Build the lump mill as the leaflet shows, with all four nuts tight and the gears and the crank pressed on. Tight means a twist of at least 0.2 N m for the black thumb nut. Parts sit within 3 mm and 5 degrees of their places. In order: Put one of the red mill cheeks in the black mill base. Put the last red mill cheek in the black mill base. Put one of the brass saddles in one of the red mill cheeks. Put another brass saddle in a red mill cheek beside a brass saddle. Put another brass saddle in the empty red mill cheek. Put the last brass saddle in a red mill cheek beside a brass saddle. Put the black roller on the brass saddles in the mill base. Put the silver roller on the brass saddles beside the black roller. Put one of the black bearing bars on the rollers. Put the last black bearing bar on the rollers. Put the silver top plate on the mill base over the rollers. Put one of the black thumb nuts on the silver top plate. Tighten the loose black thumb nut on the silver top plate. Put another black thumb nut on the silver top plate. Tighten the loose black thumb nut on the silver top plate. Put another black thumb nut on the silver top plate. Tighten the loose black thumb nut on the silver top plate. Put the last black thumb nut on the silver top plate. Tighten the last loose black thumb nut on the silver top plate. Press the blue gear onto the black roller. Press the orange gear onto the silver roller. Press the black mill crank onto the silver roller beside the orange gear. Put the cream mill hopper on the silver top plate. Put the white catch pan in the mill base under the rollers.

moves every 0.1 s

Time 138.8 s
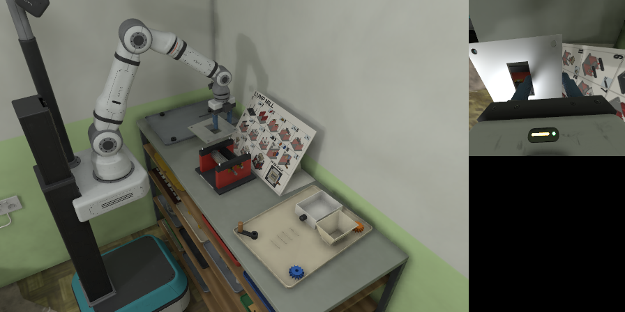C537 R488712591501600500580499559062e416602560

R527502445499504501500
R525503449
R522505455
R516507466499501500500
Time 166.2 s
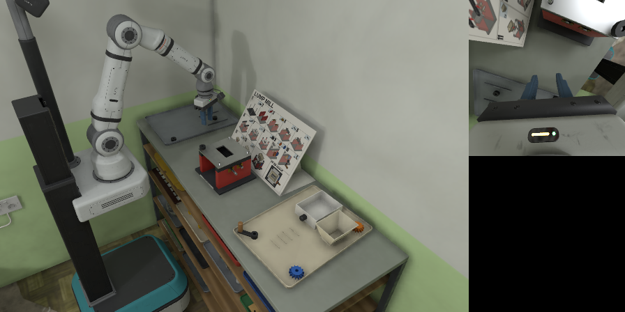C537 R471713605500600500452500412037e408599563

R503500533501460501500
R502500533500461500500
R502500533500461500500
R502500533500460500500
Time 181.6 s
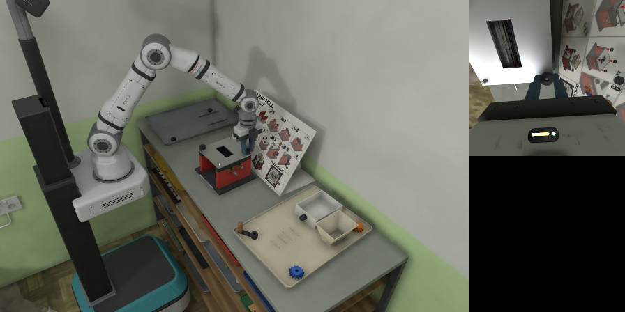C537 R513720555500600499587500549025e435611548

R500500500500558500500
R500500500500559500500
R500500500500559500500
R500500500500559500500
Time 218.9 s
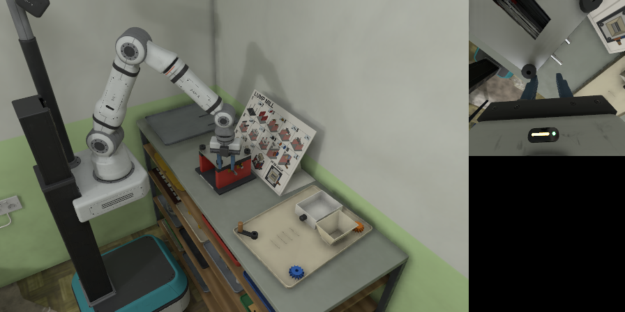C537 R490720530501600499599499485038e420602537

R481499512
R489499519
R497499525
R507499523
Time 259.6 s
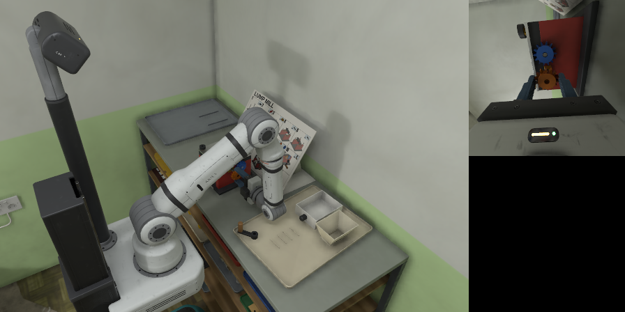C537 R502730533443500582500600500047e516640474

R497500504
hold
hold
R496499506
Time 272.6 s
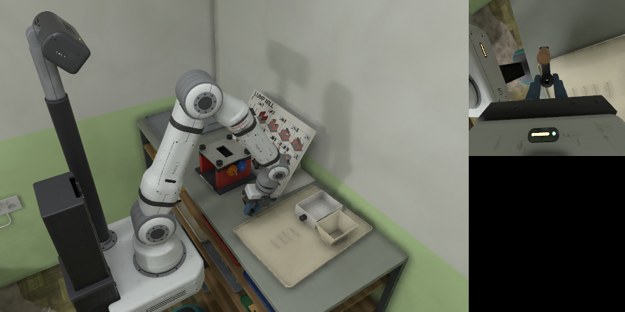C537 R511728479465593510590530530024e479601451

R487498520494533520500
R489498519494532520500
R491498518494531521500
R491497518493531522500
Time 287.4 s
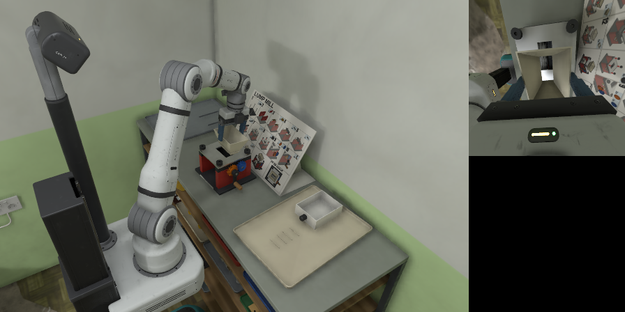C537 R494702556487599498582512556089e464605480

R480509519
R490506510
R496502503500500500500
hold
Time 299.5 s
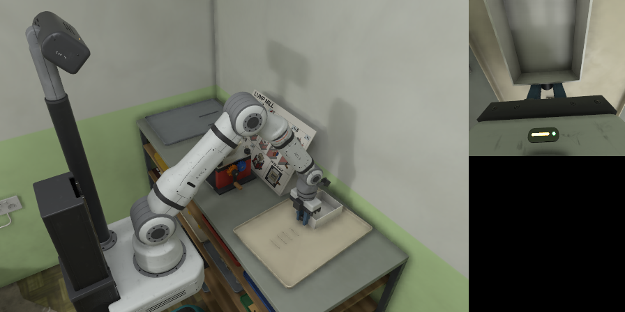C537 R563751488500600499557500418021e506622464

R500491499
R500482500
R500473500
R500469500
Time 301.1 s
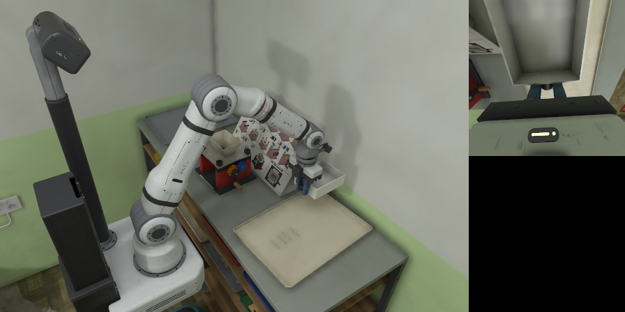C537 R557711489500600499557500418021e486606456

R461452510
R453461512500499500500
R446473513
R441484514500499501500
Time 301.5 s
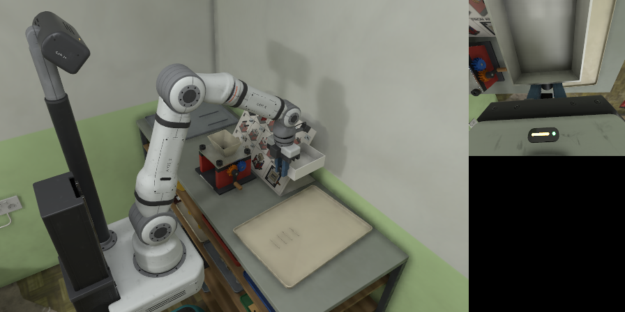C537 R537697494500600499558499418021e467597451

R438493514500499501500
R438498514501498501500
R437500514
R437500514
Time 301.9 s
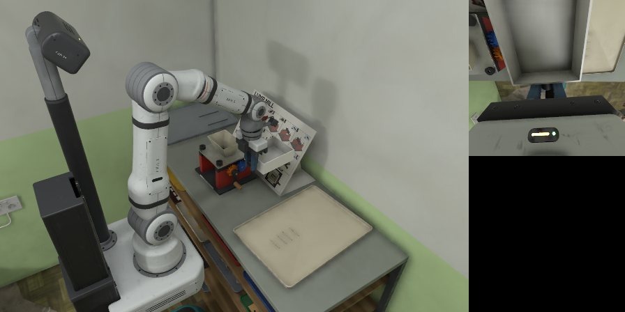C537 R511696501500600499559500420021e452593445

R438501515500499500500
R438501516500498500500
R438501516500498501500
R437501516
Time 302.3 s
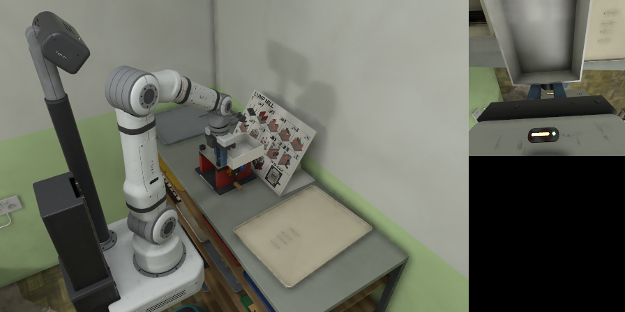C537 R485696507500600499561499421021e442592438

R437501515500499501500
R437501514
R438505514501498501500
R439511515
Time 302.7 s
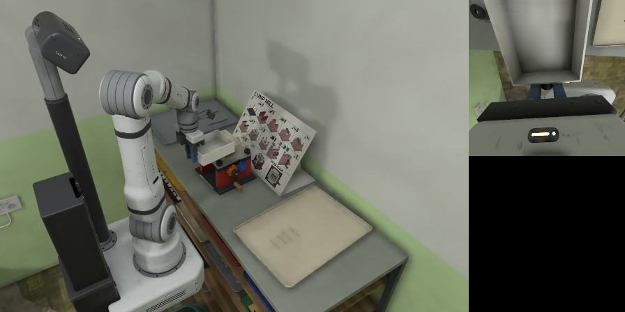C537 R459697513500600499563499422021e440592434

R442521514
R448531513
R458543511
R469553509
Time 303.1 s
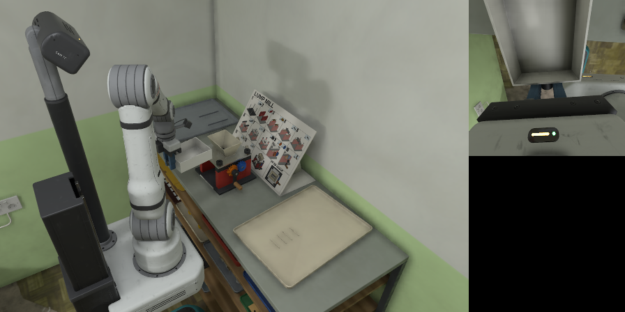C537 R439712519500600499563499422021e440593445

R482560506
R492563503
R500560503
R505554504
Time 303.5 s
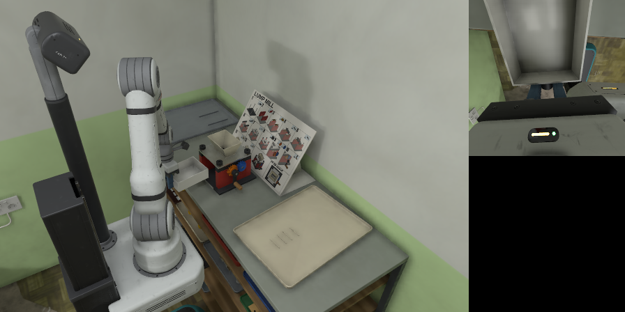C537 R436737520499600499563500422021e439598468

R508542505
R508529504
R505514503
hold
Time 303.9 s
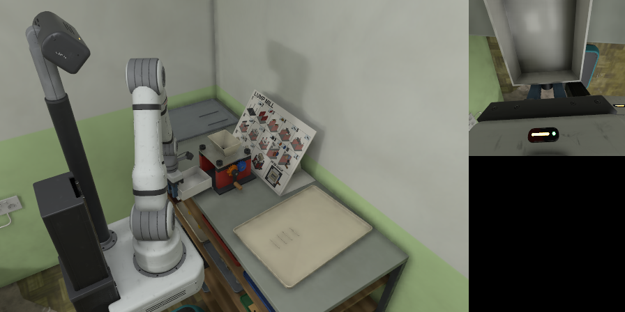C537 R439747522499600499563500422021e439604482

hold
hold
R506501504
R511501507500499499500
R511501507
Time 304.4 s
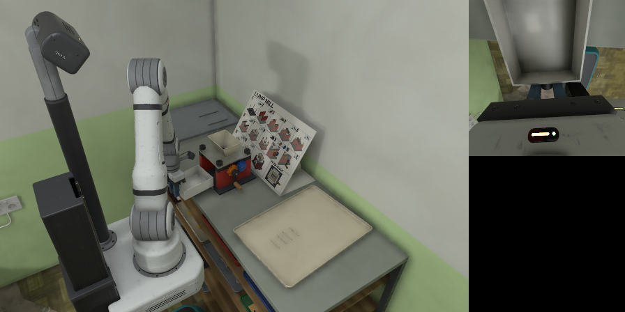C537 R441747523500600499563500422021e441604484

R508500505
R505500501
R504499498
R502499498500501500500
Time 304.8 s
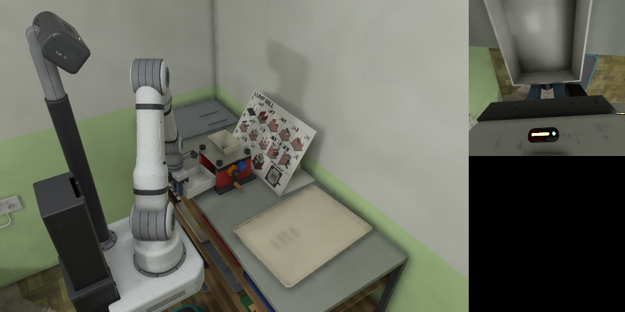C537 R444748524500600499563499423021e442605484

R501499500500502500500
R501500503500503500500
R501500505500504500500
R502500507500505500500
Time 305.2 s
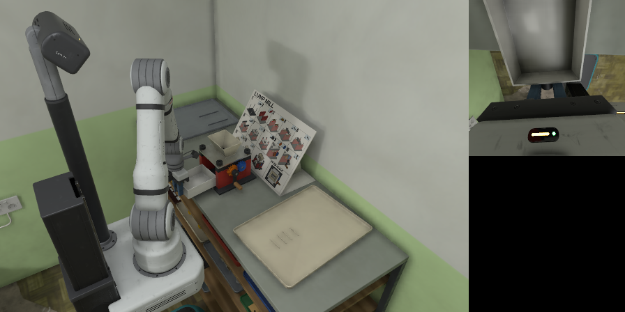C537 R444748525500600499561500421021e442605485

R502500508500505500500
R502500506
hold
hold
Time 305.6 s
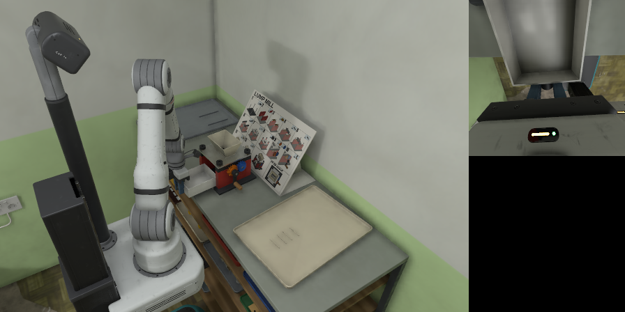C537 R445748528499600499558500418021e443606486

R500499500
R501499501
R508499506
R516500513
R523500518
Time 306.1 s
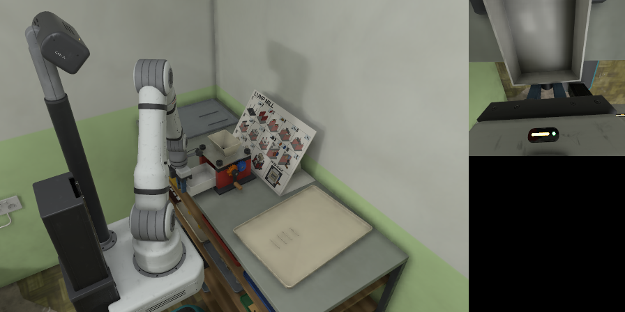C537 R448748530499600499557500418021e444606487

R527501520
R526501519
R523501517
R518502513
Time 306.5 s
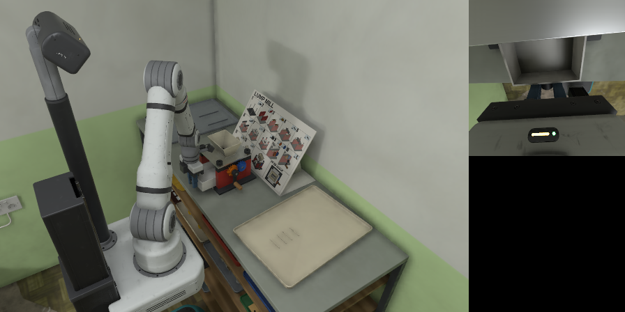C537 R458748538499600499557500418021e450609491

R514502510501500499500
R508501506
hold
hold
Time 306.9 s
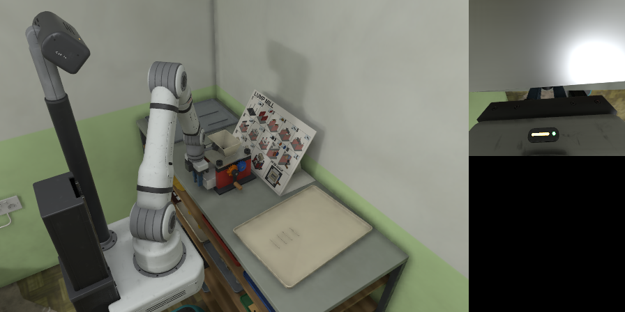C537 R462749541500600499557500418021e452611493

hold
R500500500500500500514
R500500500500500500511
hold
hold
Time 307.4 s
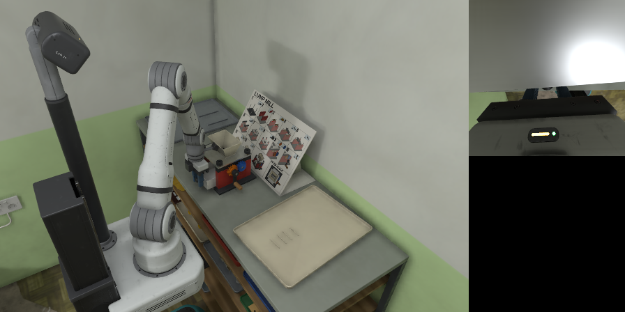C537 R462749541500600499557500418032e452611493

hold
hold
R502499500502500497500
R505499502506500491500
R507498505509500488500
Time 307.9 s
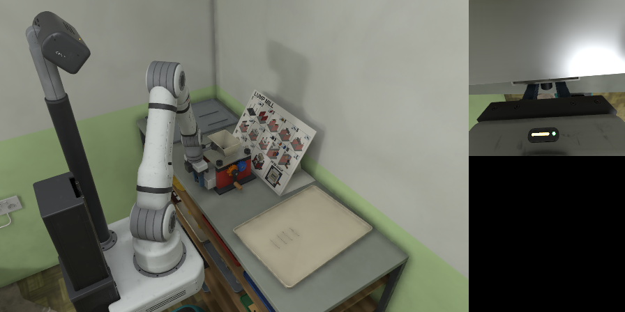C537 R464749541508600505557499418032e451610492

R508498507509500487500
R510498507509500488500
R510498507509500488500
R510498507509501488500
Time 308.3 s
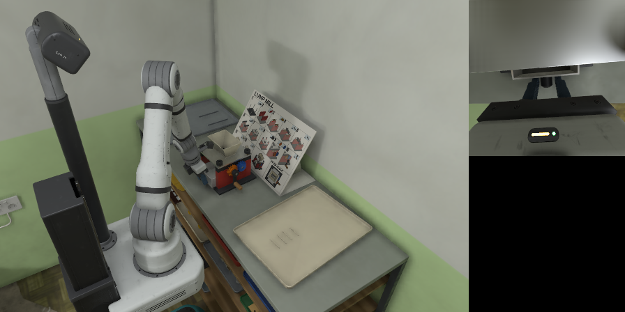C537 R468748544525595517557500418032e448609491

R511498508509501487500
R512498510509500487500
R513498510508500489500
R512498509506500493500
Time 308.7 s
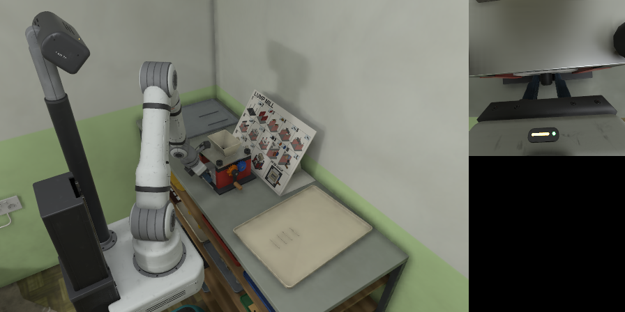C537 R473747547540587527557500418032e446611494

R508499507503500496500
hold
hold
hold
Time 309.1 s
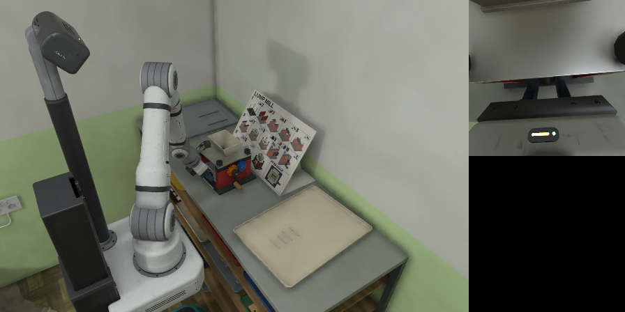C537 R474747549542586528557500418032e446612495

R500499499500500500528
R493494495
R485488489
R481479486
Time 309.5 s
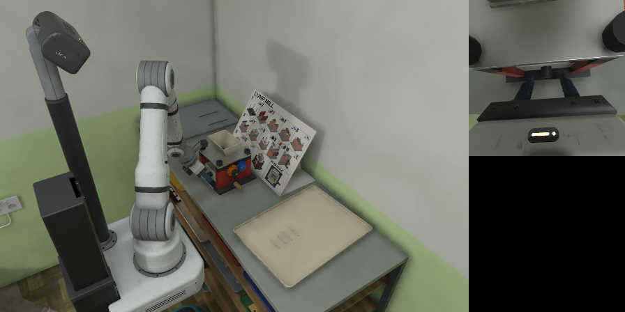C537 R470744546542586529557500418058e444609492

R481472486
R480463486
R478456484
R477454484
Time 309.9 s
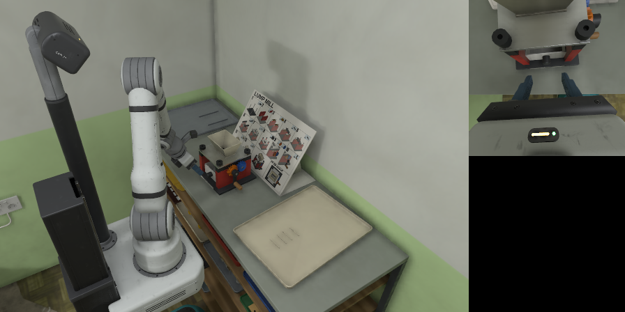C537 R461727540542586529557500418060e439600475

R479456484
R483465488
R488474491
R494486496
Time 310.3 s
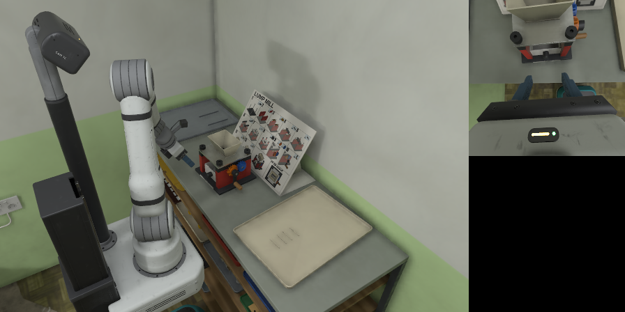C537 R455714535542586529557500418060e438594457

hold
hold
hold
hold
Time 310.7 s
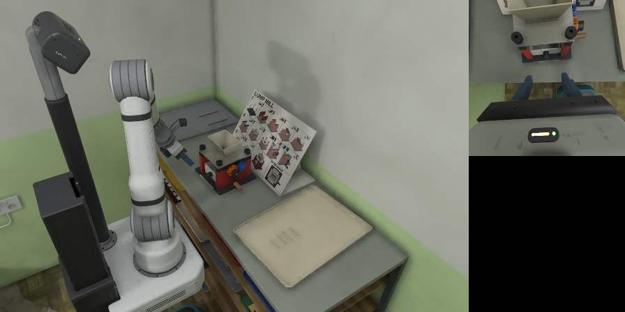C537 R454714535542586529557500418060e438594456

hold
hold
hold
hold
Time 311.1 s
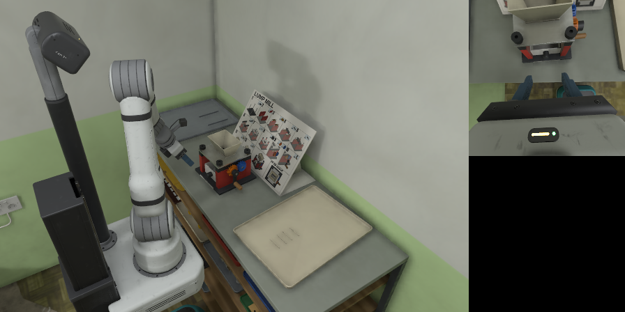C537 R454714535542586528557500418060e438594456

hold
hold
hold
hold
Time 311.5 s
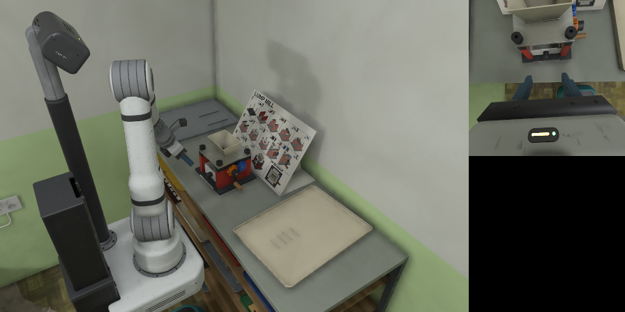C537 R454714535542586528557500418060e438594456

done
